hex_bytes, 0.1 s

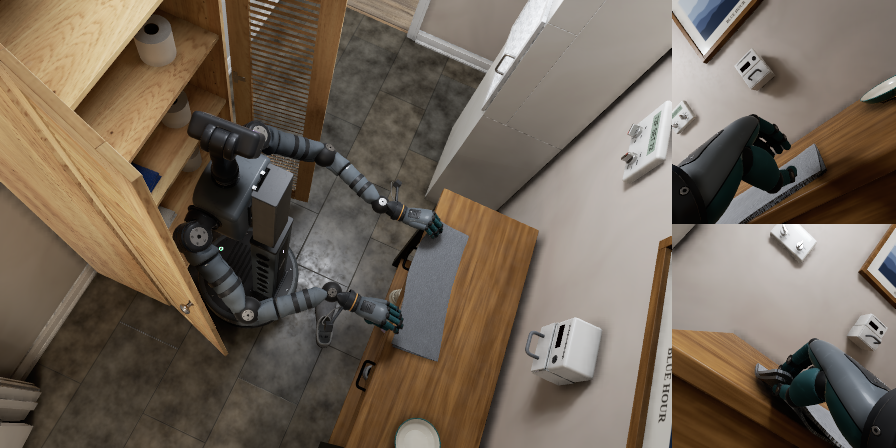R 566 1561 645, 72 64 -26, 61 -77 -21, 3, tips 16 36 125, 22 55 127, 4 53 126, -13 47 122, -28 49 109. L 376 1523 284, 69 67 -29, -61 75 26, 27, tips 15 -26 124, 21 -67 125, 4 -69 125, -13 -68 122, -28 -69 109. Camera 2402, 12 92 38, 99 -13 0

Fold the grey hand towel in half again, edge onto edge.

80685184882881A80CFFF8008008008008008008008008008008008008008008007F97F87FF800800800C5580080080080080E7FB8007DD7FE800816800800800800
